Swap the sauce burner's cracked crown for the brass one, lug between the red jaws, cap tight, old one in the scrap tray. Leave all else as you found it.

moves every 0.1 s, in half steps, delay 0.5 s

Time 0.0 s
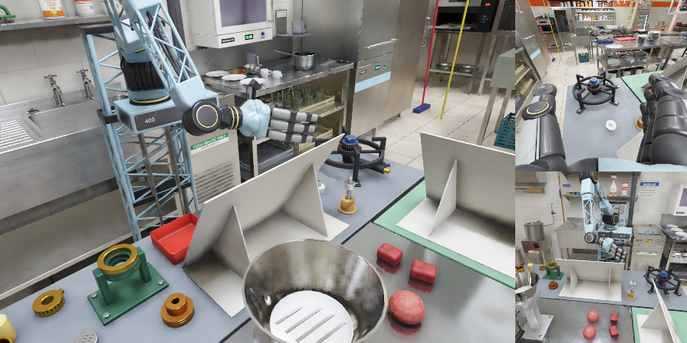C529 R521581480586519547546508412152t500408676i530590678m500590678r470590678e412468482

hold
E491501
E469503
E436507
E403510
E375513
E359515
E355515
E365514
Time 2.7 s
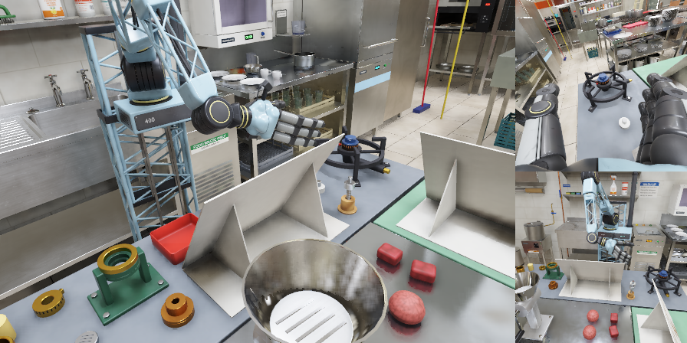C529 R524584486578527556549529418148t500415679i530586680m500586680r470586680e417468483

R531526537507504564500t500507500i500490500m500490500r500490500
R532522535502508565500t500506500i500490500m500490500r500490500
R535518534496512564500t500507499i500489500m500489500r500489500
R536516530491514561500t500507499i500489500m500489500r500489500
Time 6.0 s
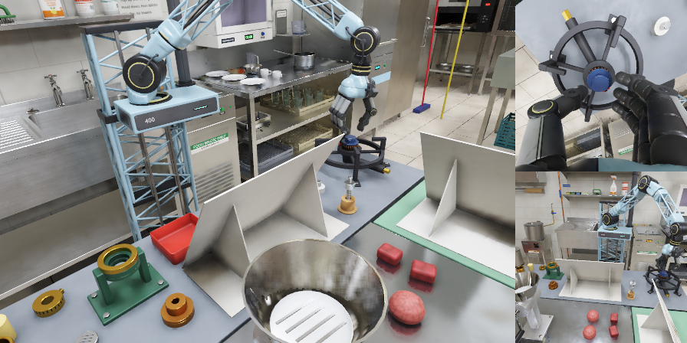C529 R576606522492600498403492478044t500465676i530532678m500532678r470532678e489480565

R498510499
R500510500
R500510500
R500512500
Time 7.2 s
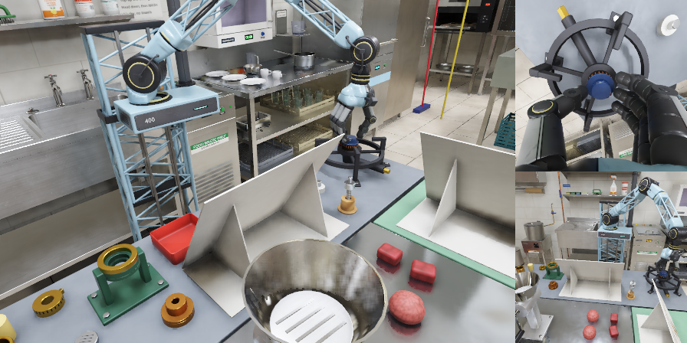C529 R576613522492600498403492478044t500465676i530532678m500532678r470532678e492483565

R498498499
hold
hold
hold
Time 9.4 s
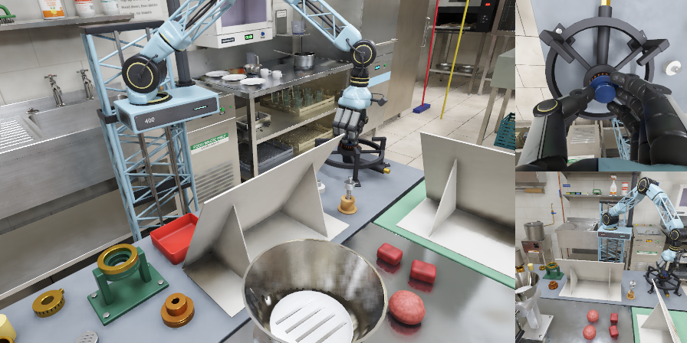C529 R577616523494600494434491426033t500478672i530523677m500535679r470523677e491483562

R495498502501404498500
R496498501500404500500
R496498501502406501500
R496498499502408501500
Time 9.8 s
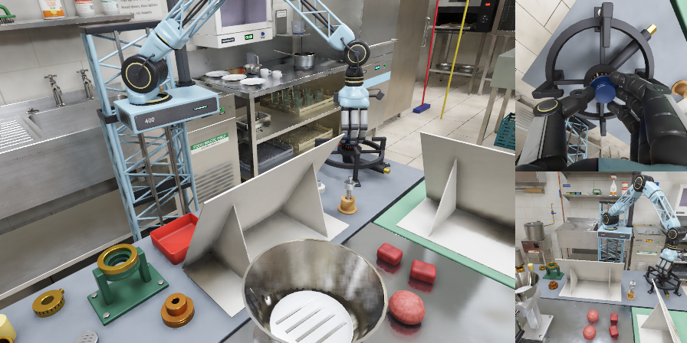C529 R575616524500600492500492400033t500478672i530523678m500535679r470523677e486478555

R497498497500408500500
R497498497500408500500
R498498495500408500500
R498498493500408500500
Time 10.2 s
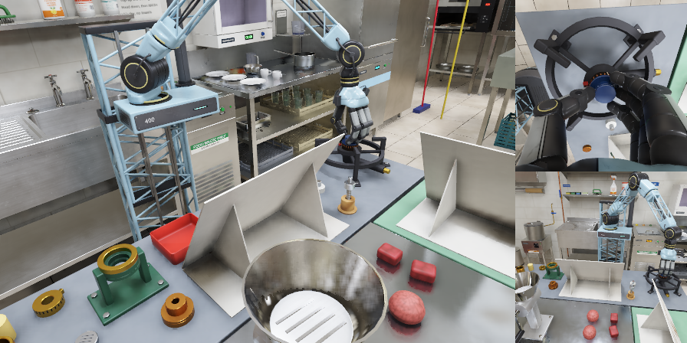C529 R574616523505600493565492424033t500478672i530523677m500535679r470523677e482474545

R500498494500408500500
R501498492500410500500
R503498492500410500500e491528437
R503498492498410499500e493532438
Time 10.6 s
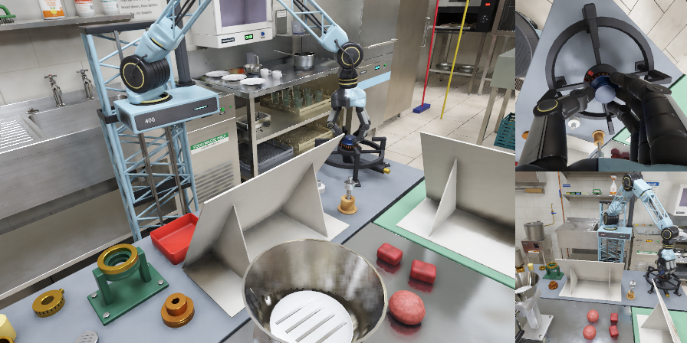C529 R573616522508600498598492482033t500478672i530523677m500535679r470523677e478474532

R505498491498410499500e496532446
R507498492498410499500e500534451
R509498493500410500500
R509498493498410499500
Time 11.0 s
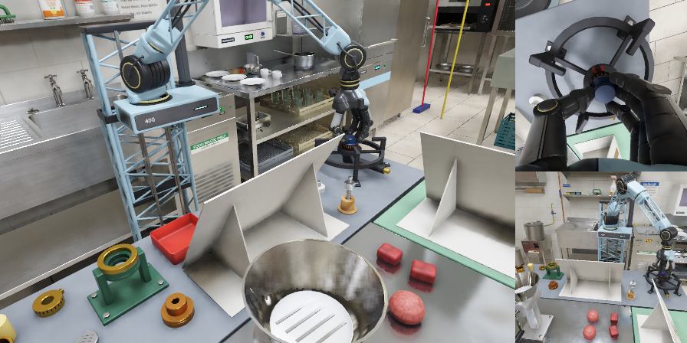C529 R574616521507600504587492549033t500478672i530523677m500535679r470523677e475478519

R510498495498410499500
R510498495498408499500
R510498497498408499500t500515494i500490496m500480495r500491497
R509498499498406499500t500504499i500498498m500487497r500499499
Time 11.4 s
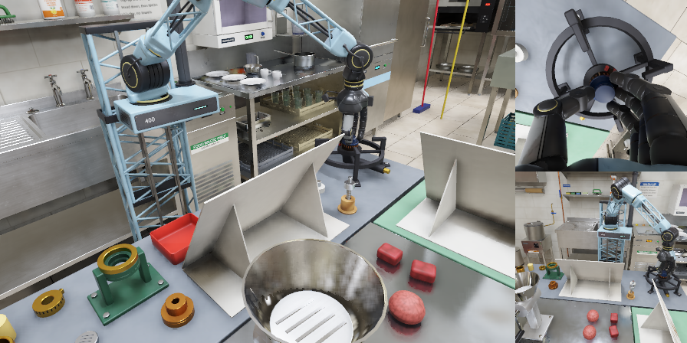C529 R575616521503600507537492593033t500478672i530523677m500535679r470522677e474485507

R508498501499414497500t500490503i500507500m500496499r500508501
R506498500499450497500t500485503i500511500m500500499r500512501
R503500499498484499500t500483503i500512501r500512501
R501500498t500490502i500507501
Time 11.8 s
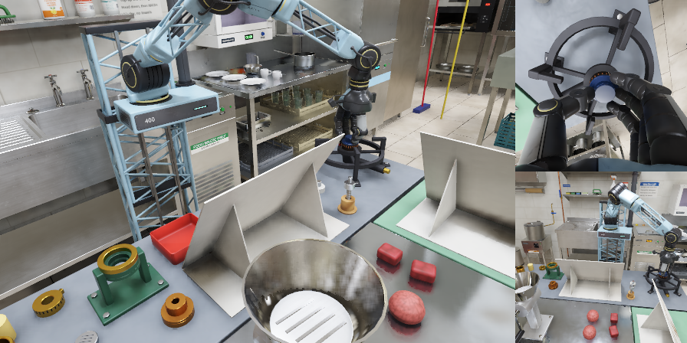C529 R576616521497600508469491595033t500478672i530523678m500535679r470523677e476493499

Rt500496501i500502500m500497499r500503500
R498498499500510500500
R494494504500542500500m500496499
R489490507501574498500m500495499e486466514
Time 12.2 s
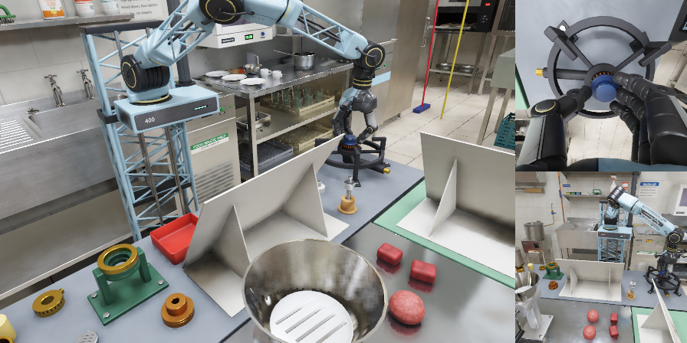C529 R577615521494600506428492569045t500469675i530531678m500537679r470531678e477499495

R491492507501590498500e486462521
R495496502500592500500m500500501e493466525
R499500502500590500500m500501500
R499500502500590500500m500502500
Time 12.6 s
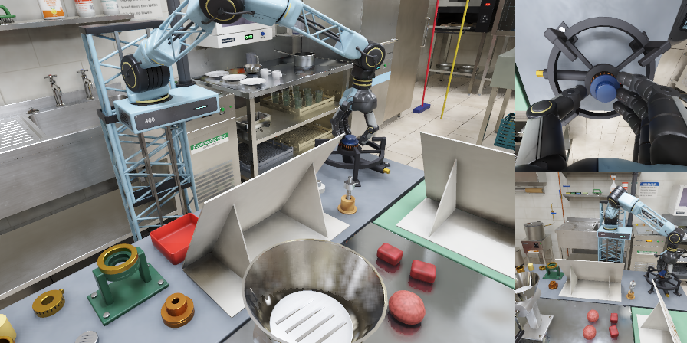C529 R577615521494600506433492573051t500462676i530535678m500537678r470535678e477499496

R497498501503590499500m500501500
R499498502503590499500
R500498500500590500500
R500500500500590500500
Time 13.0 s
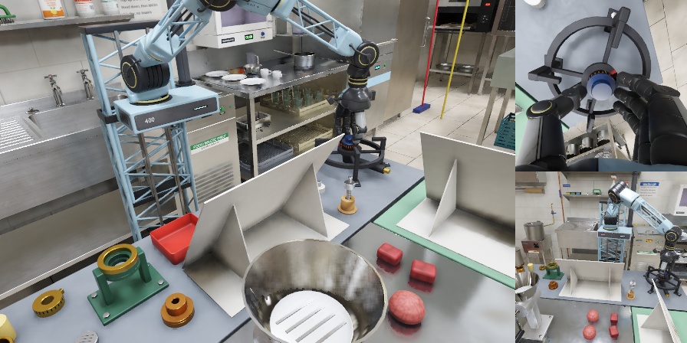C529 R576614522499600507492493599048t500462676i530535678m500534678r470535678e475491500

R499500502500590500500
R498498499500592500500
R500498500500590500500
R499500502500590500500
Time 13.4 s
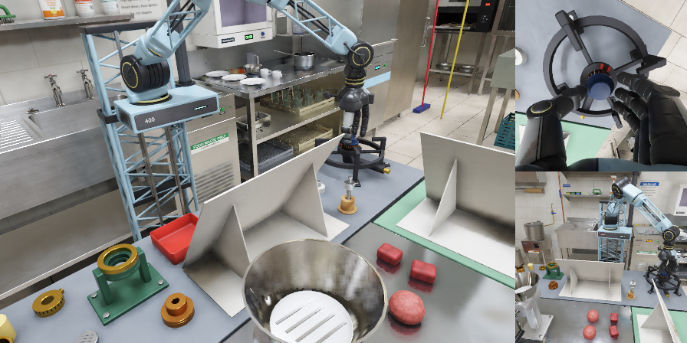C529 R576614522504600507556492582049t500462676i530535678m500535678r470535678e475484508

R499500502500590500500
R499500502500590500500
R500498500500590500500
R500498500500590500500
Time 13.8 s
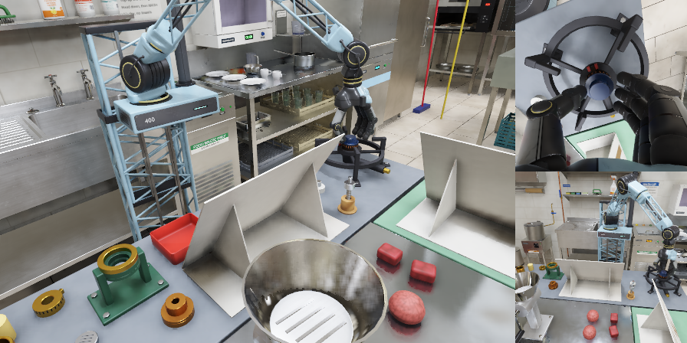C529 R576614522507600502596493528049t500462676i530535678m500535678r470535678e476478520

R500500500500592500500
R499500502498592499500
R499500502498594499500
R499500502500594500500
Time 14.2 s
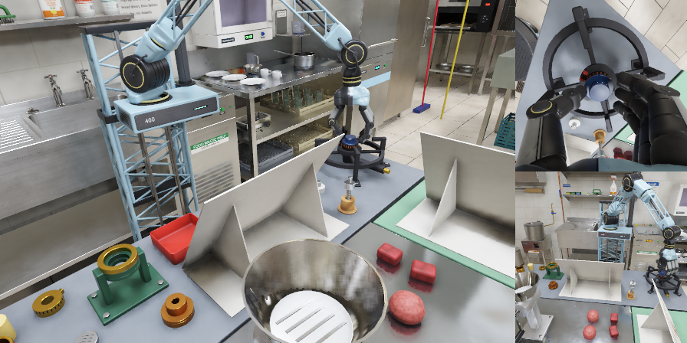C529 R576614522507600497592493461049t500462676i530535678m500535678r470535678e479475532

R500500500500594500500
R500500500500594500500
R499500502500596500500
R500500500500598500500e518518532
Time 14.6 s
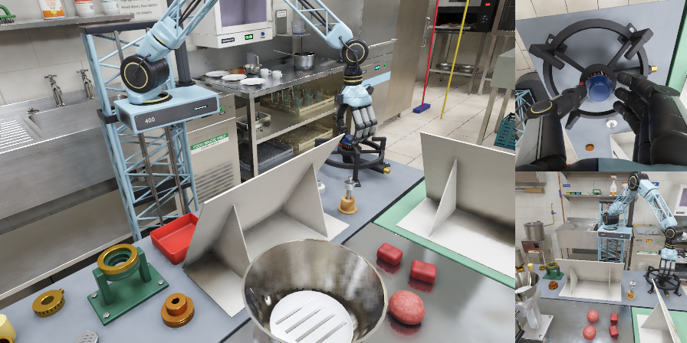C529 R576614522504600493546492412049t500462676i530535678m500535678r470535678e482475544

R500502500500600500500
R498500499500600500500
R498498499500598500500
R500500500500598500500t500501500m500499500r500499500
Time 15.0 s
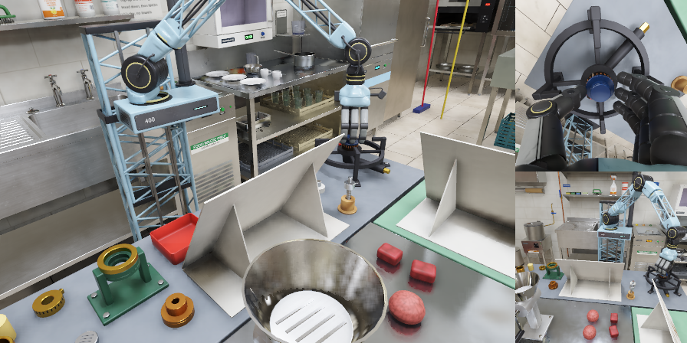C529 R576614522498600493477493403049t500462676i530535678m500535678r470535678e486477554

R503504499500598500500t500505500i500496500m500496500r500496500
R503506499502598501500t500508500i500493500m500492500r500492500
R505506498502576501500t500511500i500490500m500490500r500490500
R508504496500538500500t500511500i500489500m500489500r500489500
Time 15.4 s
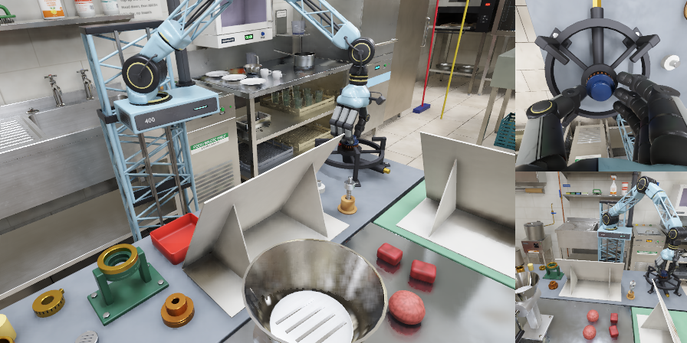C529 R576614522494600496417493445049t500462676i530535678m500535678r470535678e490481561

R508504501500486500500t500505498i500500499m500497499r500499499
R507504505500436500500t500513494i500497498m500490497r500497498
R503504503498408499500t500522489i500493496m500484494r500492496
R501502504498398499500t500522490i500490497m500481494r500490496
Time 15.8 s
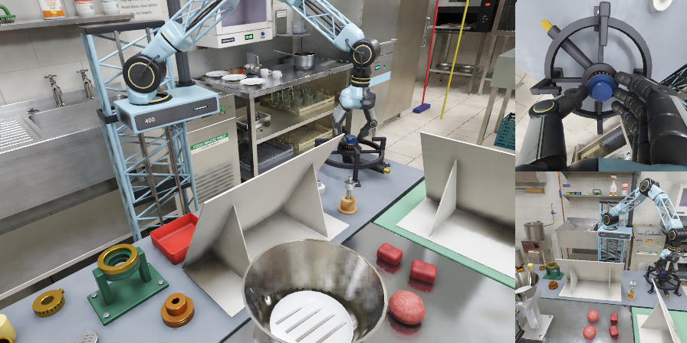C529 R576615522493600501401492514039t500468676i530530678m500530678r470530678e493485566

R499502504500398500500t500522491i500489498m500476494r500489497
R497500503501398498500i500493499m500475494
R496500501501398498500i500495499m500472493
R496500501501398498500t500520491r500497500
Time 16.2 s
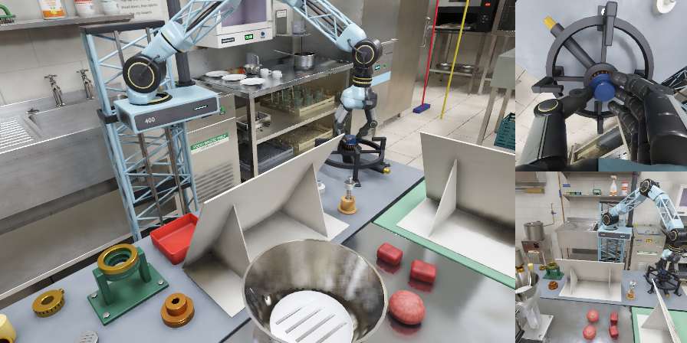C529 R577615522492600500400492494033t500477674i530524676m500533679r470524677e494486566

R496500499501400498500t500521491i500498499m500471492
R495500496501400498500
R498500495503402499500
R498500493503404499500t500520492i500499501
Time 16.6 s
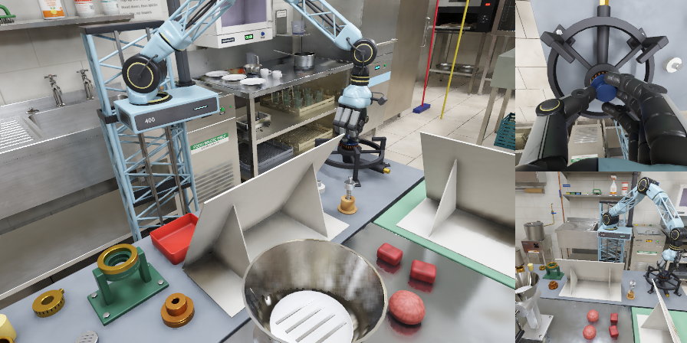C529 R577615524494600494431491428031t500481673i530513674m500535679r470512673e491482562

R498500493501404498500
R500500494501402498500t500519492i500501501m500472493r500501501
R500500494500404500500t500519492m500474493
R503500492500406500500t500516494i500502501m500475494r500502501
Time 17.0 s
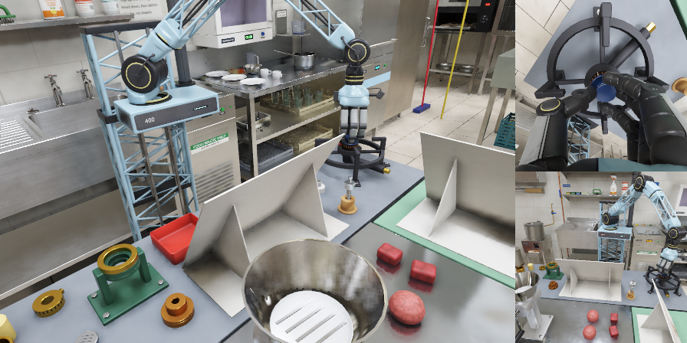C529 R575615524499600491498491400030t500481673i530511673m500534679r470510673e486478555

R503502492502408501500t500515494i500503501m500476494r500502501e481504429
R505502493502408501500t500515495m500477494r500503501e481508427
R505502493500406500500t500514495i500503501m500478495
R505502493500406500500
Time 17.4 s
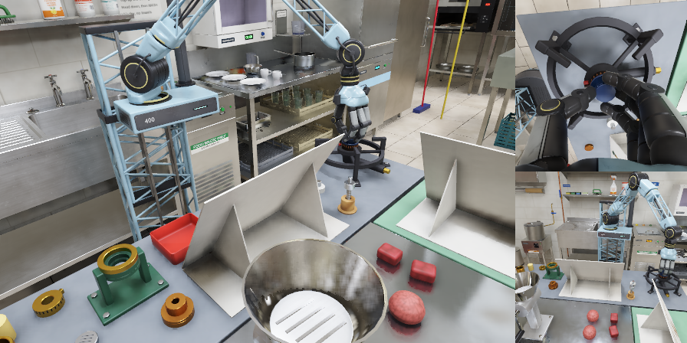C529 R574615523505600493563492423030t500480674i530510674m500533679r470510674e482474545

R504502495500408500500m500480494
R506502494500408500500t500514495m500480494r500501500
R506502496500408500500
R506502496502408501500
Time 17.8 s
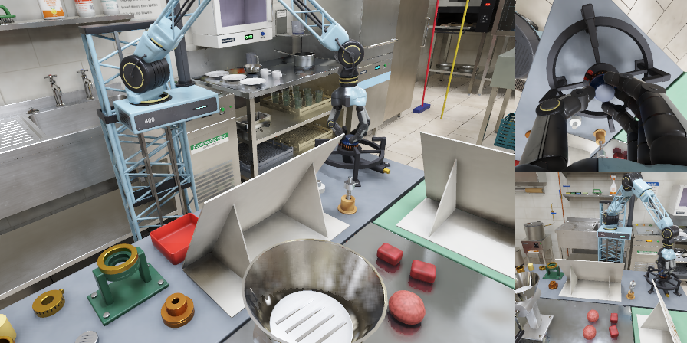C529 R573615522507600498598493480031t500478675i530513675m500532679r470513675e478474532

R506502496500408500500
R506502496500406500500
R507502498500406500500
R507502498500408500500
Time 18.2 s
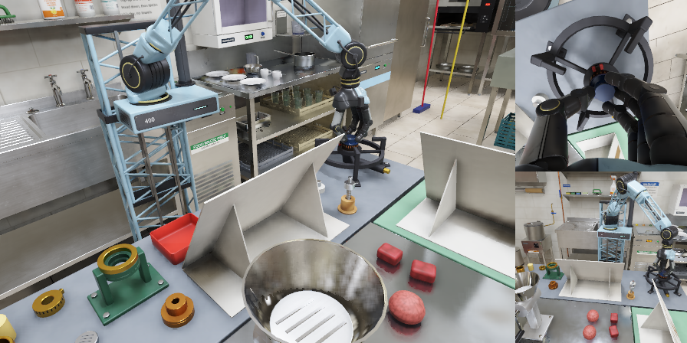C529 R574615521506600503588493547031t500478675i530515675m500532679r470514675e475478519

R506502500500408500500t500514495i500499500m500478494r500499500
R506502500500408500500e505542462
R506502500500408500500t500508497m500486497
R504502501500406500500t500501500i500501500m500498500r500501500
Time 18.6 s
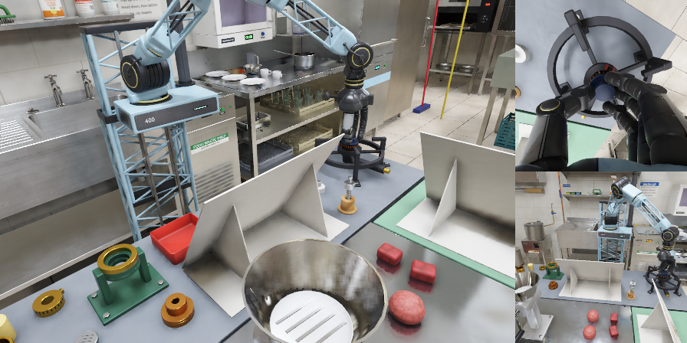C529 R575615520503600507538493592031t500478675i530515675m500533679r470514675e474484508

R501502504498410499500t500499500m500500499
R499502502498444499500t500499500i500502500m500501500r500502500
R497502501500480500500t500499500i500502500r500502500
R499500502500496500500t500499500i500502500r500502500
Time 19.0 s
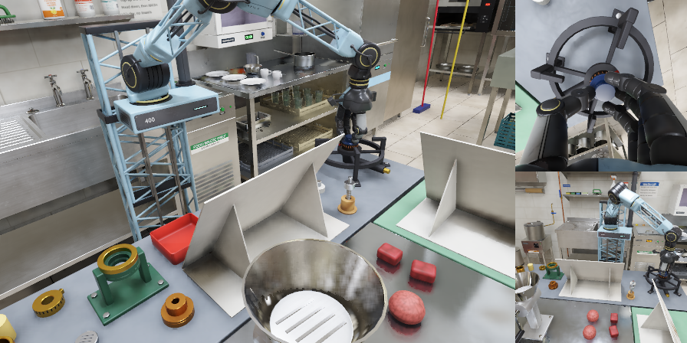C529 R576615520498600508472492596031t500479675i530514675m500533680r470513675e475493499

Rt500496500i500505500m500503500r500505500
Rt500489500i500512502m500505499r500512502
R497498501500514500500t500484500i500516502m500507498r500516502
R495496502500548500500i500513502m500503499r500514503
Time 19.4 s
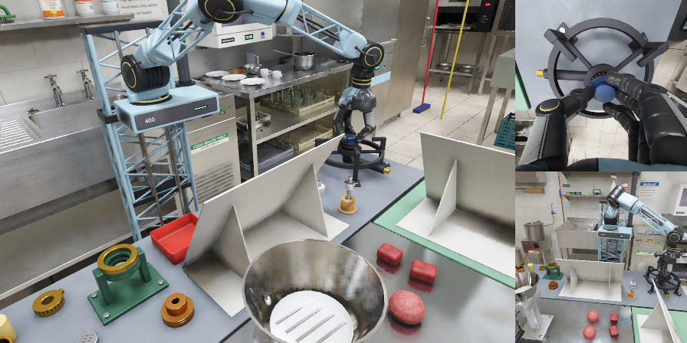C529 R577615521494600505429492570035t500477675i530515675m500536680r470515675e477498495

R494492506500578500500t500494500i500508501m500500499
R496494505500590500500t500499501i500504501m500498500r500504501e489468519
R499496502501592498500m500497500r500502500
R498500499503592499500m500497500
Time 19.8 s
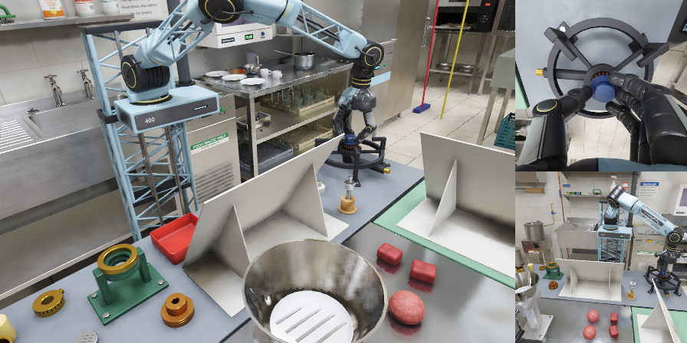C529 R576615521494600505429492570045t500471675i530523676m500539679r470523676e477499495

R499498502503590499500i500501500m500497500
R500498500500590500500m500497500
R500500500500590500500m500497500
R500498500500590500500
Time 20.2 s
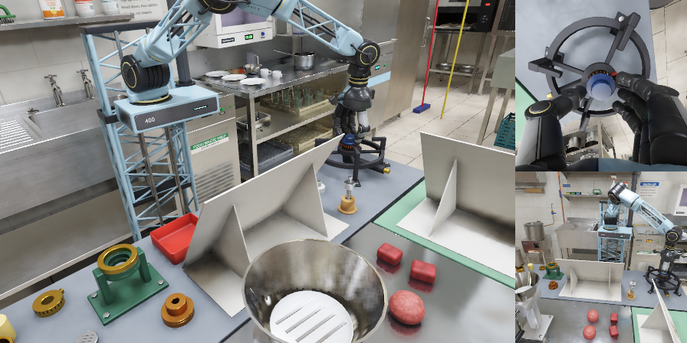C529 R576614522498600507478493597055t500462676i530534678m500540678r470534678e475493499

R497498501500590500500
R499498502501590498500
R500500500501590498500
R500500500500590500500
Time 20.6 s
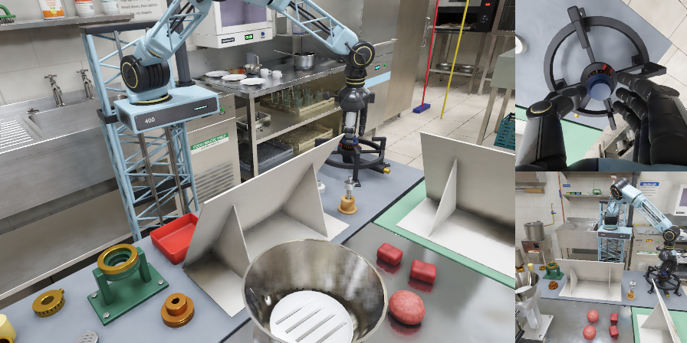C529 R576614522503600507545493589051t500462676i530535678m500537678r470535678e475486506

R499500502500590500500
R499498502500590500500
R500498500500592500500
R500498500500592500500
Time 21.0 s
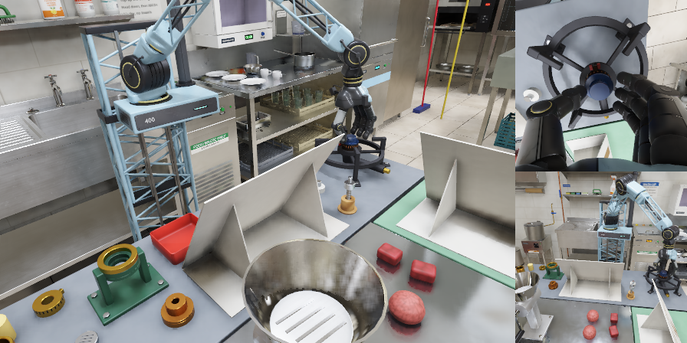C529 R576614522507600503591492541049t500462676i530535678m500535678r470535678e475479517

R499500502500590500500
R499500502500590500500
R500500500500592500500
R500502500500594500500
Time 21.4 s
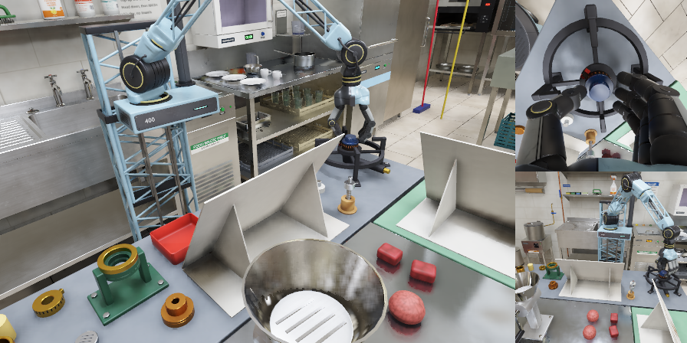C529 R576614522507600498596492474049t500462676i530535678m500535678r470535678e478476529

R500502500500594500500
R499500502500594500500
R499498502500594500500
R500498500500596500500e517514536
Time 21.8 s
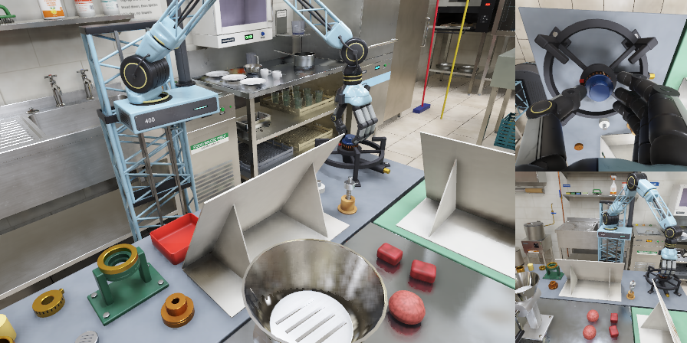C529 R576614522504600494558493419049t500462676i530535678m500535678r470535678e481475541

R500500500499598502500
R498502499499600502500
R500500500500600500500
R500500500500598500500
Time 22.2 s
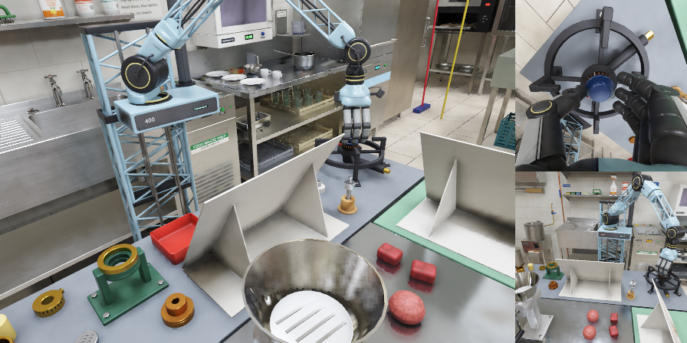C529 R576614522499600493491493401049t500462676i530535678m500535678r470535678e485477551

R498502499500598500500t500502500i500498500m500498500r500499500
R502504501500598500500t500505500i500495500m500495500r500495500
R503504499500598500500t500508500i500492500m500492500r500492500
R505506498500570500500t500511500i500490500m500490500r500489500
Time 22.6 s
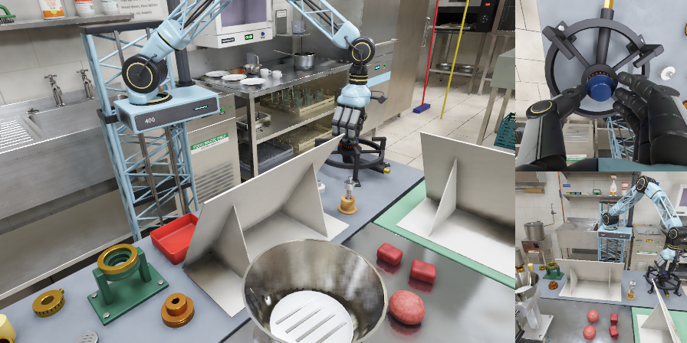C529 R576614522494600495426492433049t500462676i530535678m500535678r470535678e489480559

R510504497t500508500i500494500m500494500r500494500
R508504501500474500500t500508497i500497499m500495498r500498499
R505504504500428500500t500517493i500494497m500488496r500494497
R502504505500404500500t500525488i500489495m500481494r500489495
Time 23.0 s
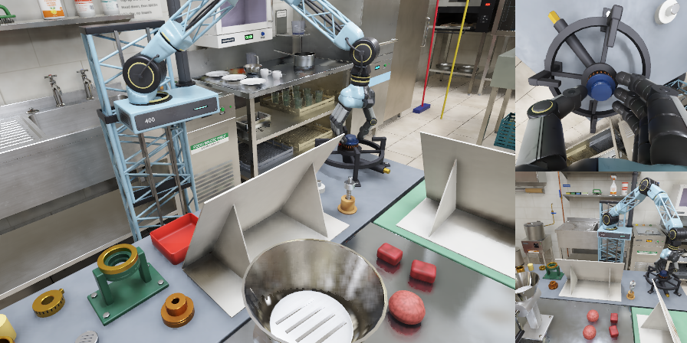C529 R576614522493600500400493501044t500465676i530532678m500532678r470532678e492484565

R501502504498398499500t500521490
R499502504499398497500t500522491i500490498m500475494r500491498
R497502503501398498500m500473493
R496502501501398498500m500471493r500496500
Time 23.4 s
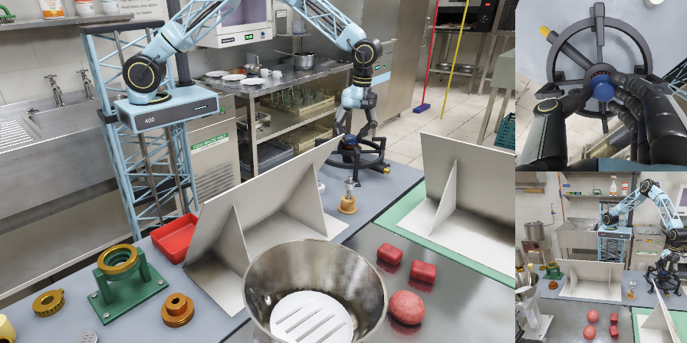C529 R577615522492600501401492508034t500475675i530524678m500532679r470525677e494486566

R496502499501398498500t500521491m500469492r500497500
R495502496501398498500t500520492i500498500m500469492
R497502497500400500500m500470492
R498502495500402500500t500519492i500499500m500471492e477482445
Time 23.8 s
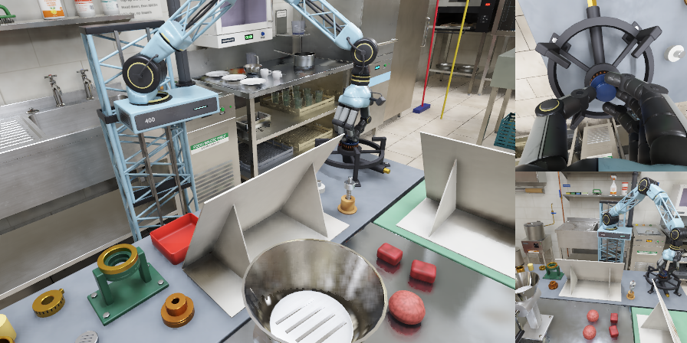C529 R577615524493600495421492439031t500480673i530513673m500535679r470513673e491483563

R499502496500402500500t500518493i500501500m500473493r500501500
R500502494503402499500t500516494i500502501m500475494r500502501
R500502494501402498500t500514495i500503501r500503501
R501502492500404500500t500513495i500503501r500503501
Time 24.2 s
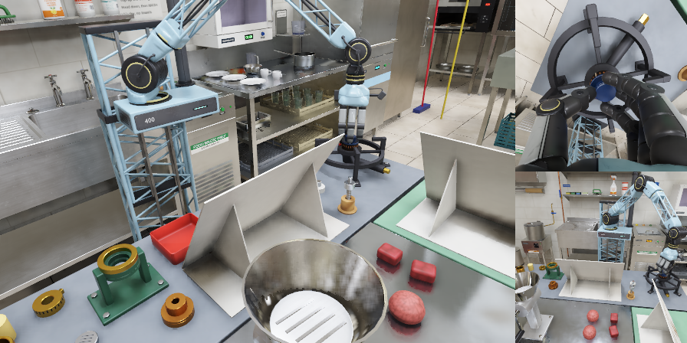C529 R575615524498600492483492402031t500480673i530509673m500534679r470509673e487478556

R503502492500404500500t500512495i500503501m500477494r500503501
R502502494500406500500m500478494
R502502494501406498500t500514495
R504504495500406500500t500516494i500499500m500478494r500499500
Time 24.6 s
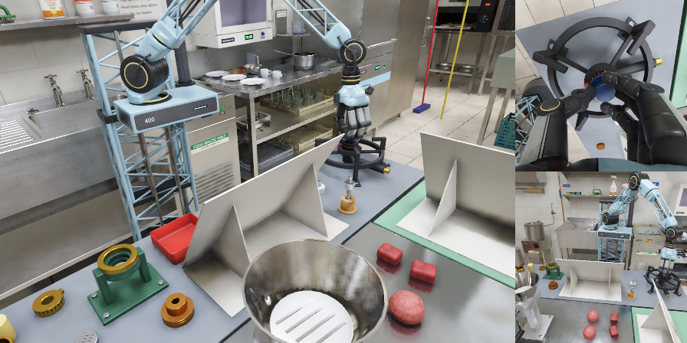C529 R574614524504600493551492414031t500479674i530510674m500533680r470510674e482475545

R504502495500406500500t500517494
R504502495500406500500
R504502495500406500500t500516494
R506502496500406500500t500515495i500501500r500501500
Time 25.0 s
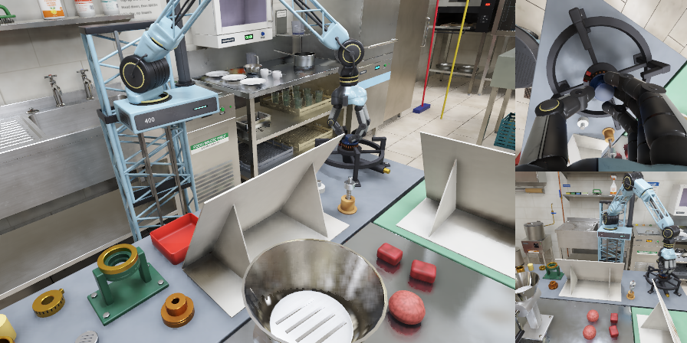C529 R574614522507600497594492467031t500477674i530513675m500532680r470513675e478474534

R506502496500406500500
R505504498500406500500t500513495
R505502498500406500500m500479494
R507502498500408500500t500513496r500501501
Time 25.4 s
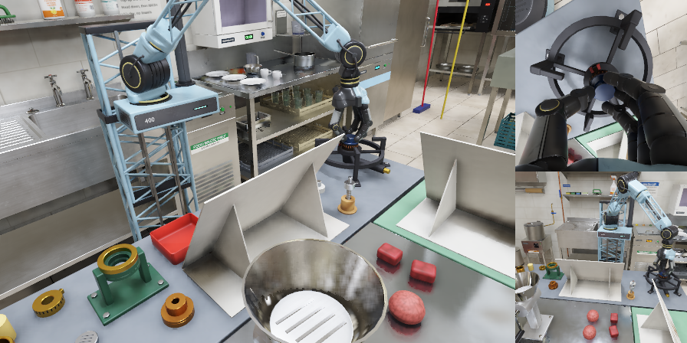C529 R574614521507600502594493534031t500478674i530512675m500532680r470512675e475477521

R507504498500408500500m500478494
R505502498500406500500e505546457
R504504499500406500500
R504504499500406500500t500506498m500489498
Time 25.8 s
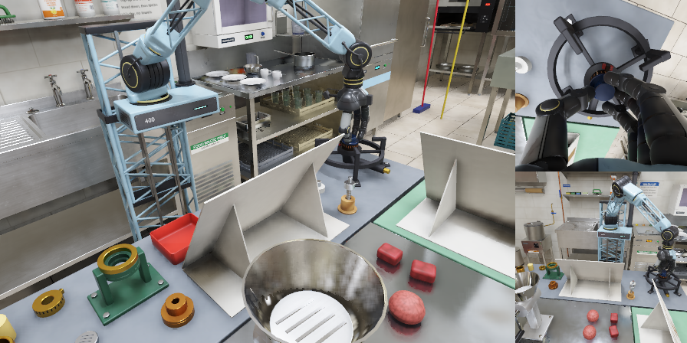C529 R575614520504600506551493586031t500478675i530513675m500532680r470513675e474483509

R503502503498404499500t500499500m500499500
R501502503498414499500i500501500m500500499r500501500
R499504502500450500500t500499500m500501500
R498504499500482500500t500499500i500502500r500502500
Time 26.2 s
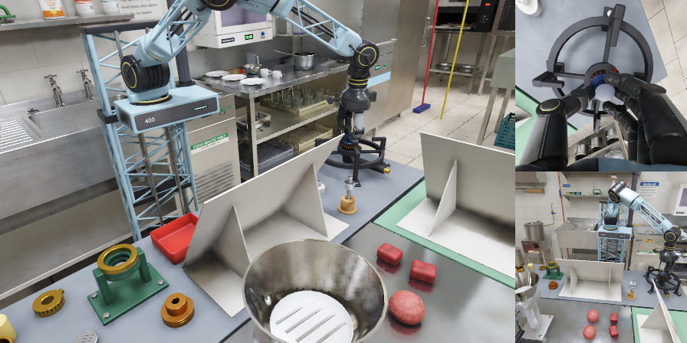C529 R576614520499600508485492599031t500478675i530513675m500533680r470514676e475491500

Rt500499500i500502500m500501500r500502500
Rt500495500i500506500m500505500r500506500
R499502497t500489500i500514502m500508499r500513501
R498498499500520500500t500485501i500517503m500508499r500516502
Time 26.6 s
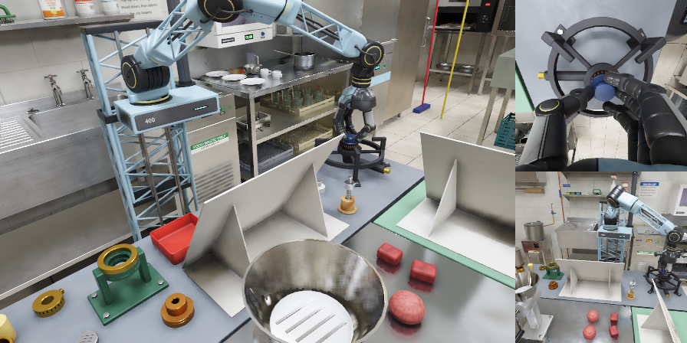C529 R577614521495600506430492571034t500477675i530514675m500534680r470515676e476498496

R494494504500556500500t500485501i500514503m500502499r500513502
R493490508500582500500t500494500i500508501m500498499e490464517
R496494505500590500500t500499500m500496499e491466520
R500498500501590498500t500502500i500502500m500496500r500502500
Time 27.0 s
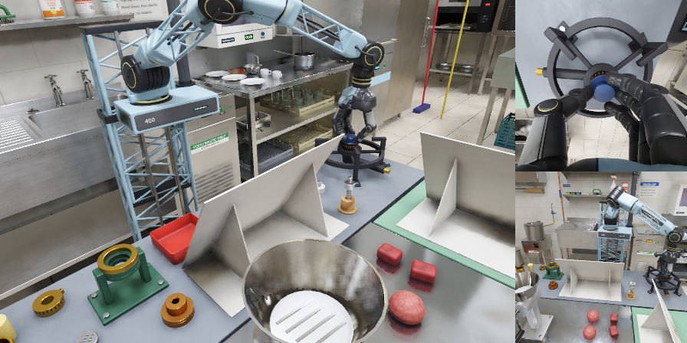C529 R576615521494600506428492569039t500474675i530518675m500537679r470519676e477499495

R500500500500590500500m500497500
R499496502500590500500m500497500
R500498500501592498500m500498500
R500500500501592498500
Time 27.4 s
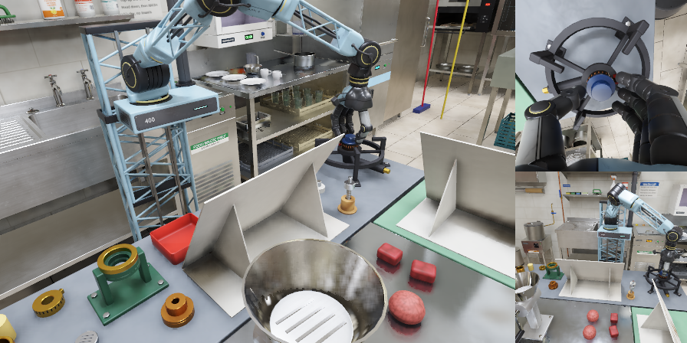C529 R576613522497600507465492593056t500461676i530534678m500540678r470533678e475495497

R500498500500590500500
R499498502502590501500
R499500502501590498500
R498498499500590500500
